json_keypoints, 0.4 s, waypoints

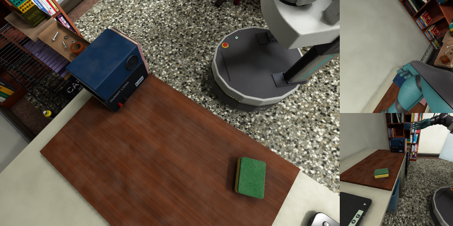R 640 227 1029, 12 98 -15, 98 -14 -14, 93, tips 15 -10 122, 21 103 119, 4 105 123, -13 105 119, -28 101 98. Camera 634 647 1260, 3 -34 -94, -99 14 -8
{"arm": {"points": [626.5, 109.3, 1046.7, 585.0, 234.9, 1037.0, 695.9, 219.4, 1021.1], "thumb": [14.8, -9.7, 122.0], "index": [21.3, 103.4, 119.1], "middle": [3.9, 105.1, 122.9], "ring": [-12.6, 105.3, 119.5], "little": [-28.3, 101.5, 98.4]}}

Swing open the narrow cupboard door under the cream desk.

{"arm": {"points": [628.7, 103.1, 1028.5, 588.4, 227.8, 1019.0, 693.0, 213.8, 998.7], "thumb": [14.8, -2.7, 122.0], "index": [21.3, 97.4, 121.1], "middle": [3.9, 98.1, 122.9], "ring": [-12.6, 98.4, 119.5], "little": [-28.3, 96.5, 101.4]}}
